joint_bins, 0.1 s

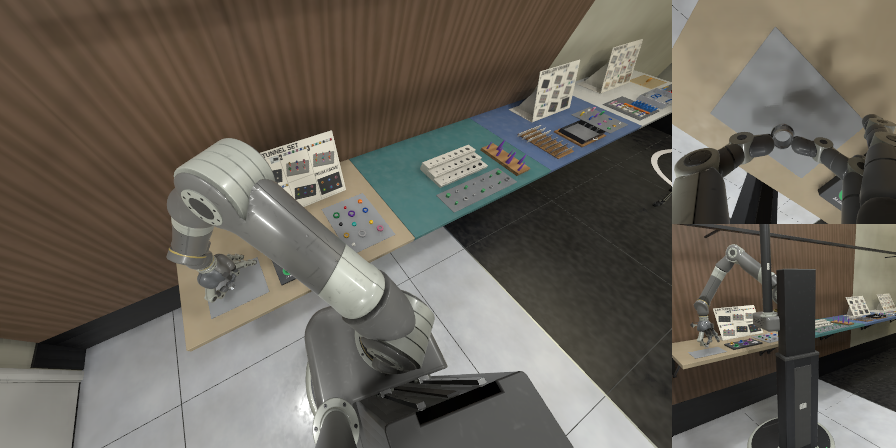R joints -45 45 9 102 -23 39 92, 402 433 61, 2 0 -100, 77 -64 2, 20, tips 0 -24 158, 30 107 170, 0 19 160, -30 108 170. Torso joints 862. Base. Camera 9 137 870, 55 -16 -82, -28 -96 0

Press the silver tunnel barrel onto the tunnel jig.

136 122 130 139 126 123 127 9 128 128 128 128 126 129 128 128 128 128 127 129 129 128 128 128
